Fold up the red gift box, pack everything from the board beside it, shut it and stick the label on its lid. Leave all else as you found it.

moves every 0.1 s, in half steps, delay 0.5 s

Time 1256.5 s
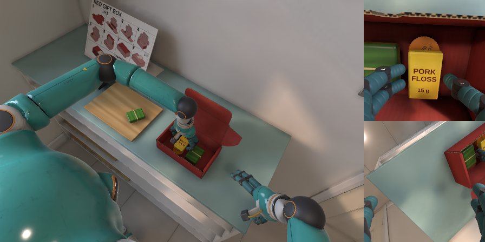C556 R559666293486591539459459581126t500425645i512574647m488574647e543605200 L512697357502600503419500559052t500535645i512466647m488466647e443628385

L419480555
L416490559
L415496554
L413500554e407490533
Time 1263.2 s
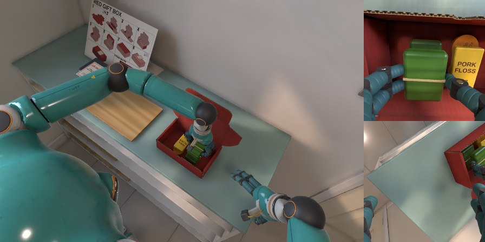C556 R559666293486591538459459581126t500425645i512574647m488574647e543605200 L526690347503600504419500558049t500533645i512467647m488467647e455626373

hold
hold
Lt500491498i500507499m500507499
Lt500501500i500501500m500501500
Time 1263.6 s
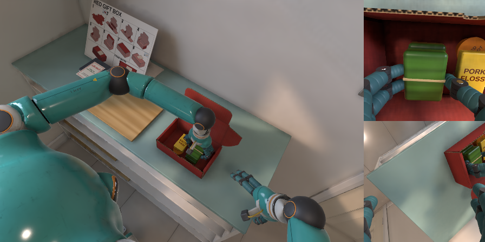C556 R559666293486591539459459581126t500425645i512574647m488574647e543605200 L526696347504600504419501559049t500533645i512467647m488467647e455629372

Lt500501500i500498500m500498500
Lt500502500i500497500m500497500
Lt500503500i500496500m500496500
Lt500505500i500495500m500495500
L498500499m500497500
Li500498500m500498500
hold
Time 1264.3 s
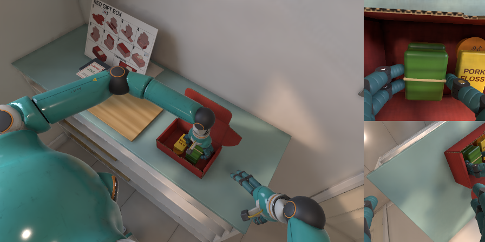C556 R559666293486591539459459581126t500425645i512574647m488574647e543605200 L526696347504600504419501559053t500536645i512465647m488465647e455629373

hold
L500498500
L500494500
L500480500
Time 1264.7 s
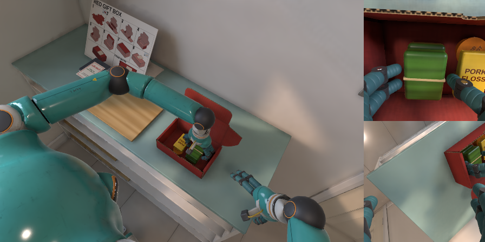C556 R559666293486591539459459581126t500425645i512574647m488574647e543605200 L526696347504600504419501559061t500540645i512461647m488461647e455629373

L498466499e500474500
L496446501500502500500e497462503
L491426503500504500500
L470426513503510497500
L443442526505518491500
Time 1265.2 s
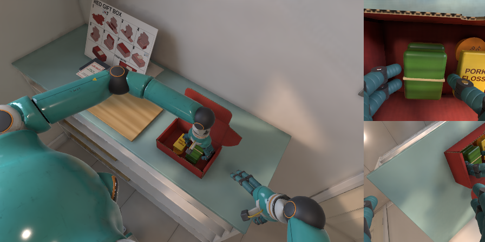C556 R559666293486591539459459581126t500425645i512574647m488574647e543605200 L526695347504600504419501558062t500541645i512461647m488461647e455629373

L423460536506524489500
L412470538506528487500
L410472536506528487500e401478564
L412472537506528489500e395478556
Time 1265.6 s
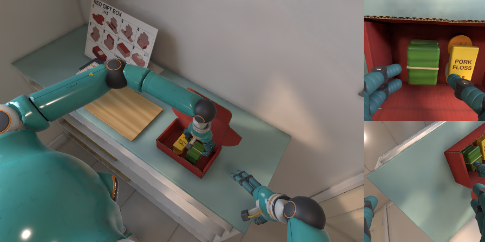C556 R559666293486591539459459581126t500425645i512574647m488574647e543605200 L525684347504600504420501560062t500541645i512461647m488461647e454621374

L414472539506530489500e392484547
L413474541506530487500e381488541
L410474542506528487500
L411472540506528489500
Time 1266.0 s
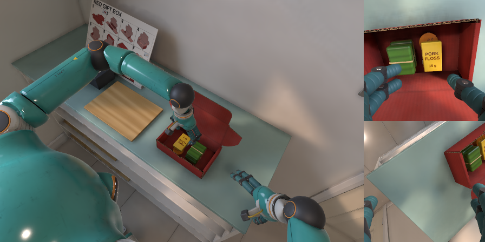C556 R559666293486591539459459581126t500425645i512574647m488574647e543605200 L513674353512599507429504570062t500541645i512461647m488461647e438615388

L434476529505522491500
L470490513501510496500
L495498503
L502502501
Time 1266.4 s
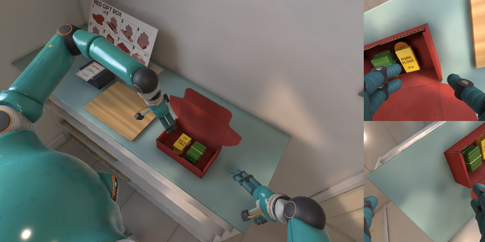C556 R559665293486591539459459581126t500425645i512574647m488574647e543605200 L491667363525596508449506586062t500541645i512461647m488461647e414611399

hold
hold
hold
L499500502
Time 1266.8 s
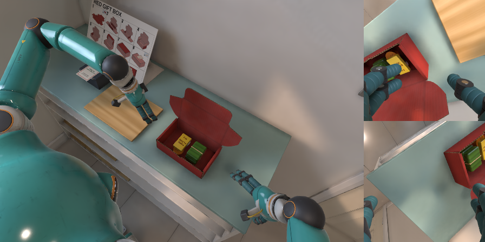C556 R558665293486591539459459581126t500425645i512574647m488574647e543605200 L477663369534594507463507593062t500541645i512461647m488461647e393610402

hold
hold
hold
B499498501
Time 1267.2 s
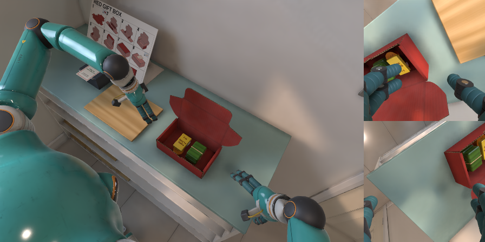C556 R559666293486591539459459581126t500425645i512574647m488574647e543605200 L478663369533594506463507593062t500541645i512461647m488461647e393610402

B494493503
B488486506
B483480508
B479474511
B475469513
B473467514
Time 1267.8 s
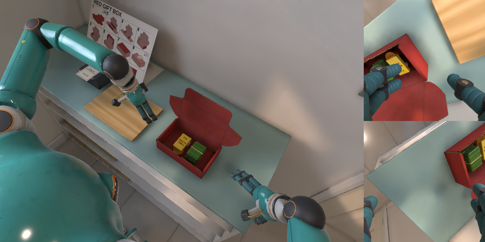C556 R559666293486591538459459581126t500425645i512574647m488574647e544605200 L477663369533594506463507593062t500541645i512461647m488461647e393610401

B472467514
B473467514
B475470513
B479474511
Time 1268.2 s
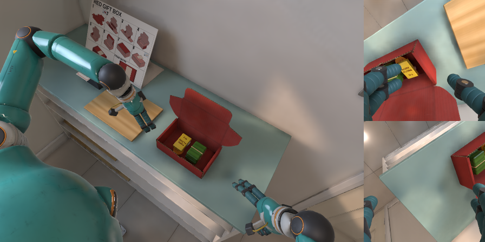C556 R560665284485591538456459580126t500425645i512574647m488574647e547605192 L477663358533594507460507592062t500541645i512461647m488461647e392610390

B483480508
B489487506
B495494503
hold
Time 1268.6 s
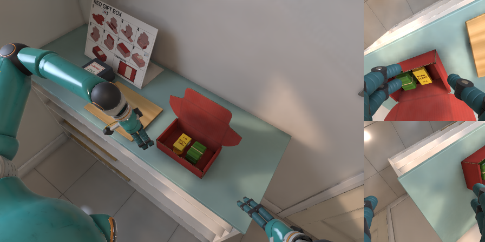C556 R562665271483591538453459578126t500425645i512574647m488574647e553605179 L476663341532594509457507590062t500541645i512461647m488461647e390610370

hold
hold
hold
R491490527498510514500t500502500i500498500m500499500 L487490540504516493500t500498500i500502500m500502500
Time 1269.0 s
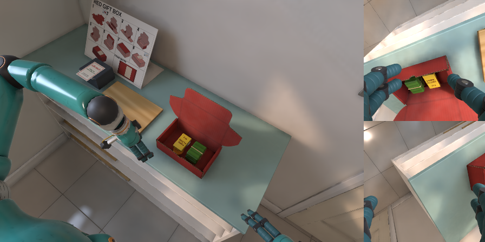C556 R564666264482591537451459577126t500425645i512574647m488574647e558605171 L476663332532594510454506589062t500541645i512461647m488461647e389610357

R479480556495520528500t500510500i500490500m500490500 L473482582506532487500t500490500i500510500m500510500
R473474571493524534500t500512500i500489500m500488500 L468480599507538484500t500488500i500512500m500512500
R473472569493526534500t500511499i500490499m500489499 L470482593507538484500t500488500i500512500m500512500
R476474566493526534500t500508499i500490499m500490499 L472480592509538484500t500492500i500508500
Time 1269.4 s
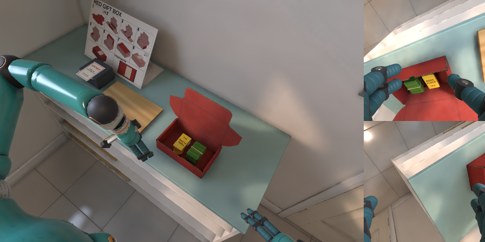C556 R564666265482591537451459577126t500425645i512574647m488574647e558605170 L476663333532594509454507589062t500541645i512461647m488461647e389610357

R478476567495524534500t500506500i500489500m500489500 L478478594509538484500t500492498i500507498m500507498
R478478568495524534500t500505500i500488500m500488500 L486482594509540484500t500497500i500503500m500503500
R476478568495526534500t500506500i500488500m500488500 L499486594510540482500t500494499i500505499m500505499e499512502
R476476566495526534500t500507500i500488500m500488500 L521490589510540482500t500483494i500514496m500513496
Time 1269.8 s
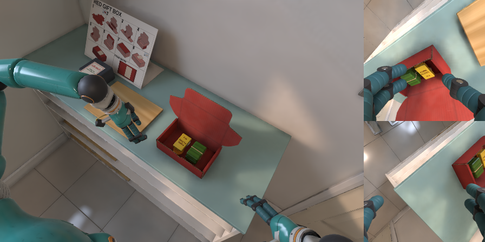C556 R560661276470588537472455585111t500436646i512564647m488563647e562605179 L471660349542590505476506597044t500531645i512470647m488470647e374612355

R479474563493524534500t500508500i500488500m500488500 L541494581511538485500t500498500i500502500m500502500
R483476564493524534500t500509500i500488500m500488500 L561502570509534486500t500490497i500508498m500509498
R486476567495526534500t500509500i500488500m500488500e505504548 L571506561508530488500t500509504i500494503m500495503
R492478571495526534500t500509500i500488500m500488500e501500549 L569506548508524490500
